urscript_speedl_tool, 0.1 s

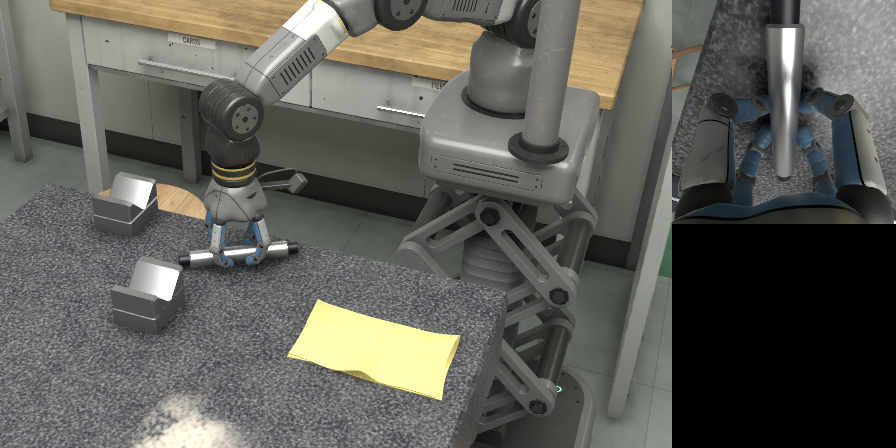R -118 816 1147, 1 100 0, -52 1 -85, 29, tips 0 -21 122, 22 0 122, 0 22 122, -21 0 122. Camera 1650, 1 55 83, 100 -3 0

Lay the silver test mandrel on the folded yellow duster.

speedl(in_tool([0.000, 0.000, -0.070, 0.00, 0.00, 0.00]), a=5)
rq_move(226)
set_thumb([0.000, 0.000, 0.000])
set_index([0.000, 0.000, 0.000])
set_middle([0.000, 0.000, 0.000])
set_ring([0.000, 0.000, 0.000])
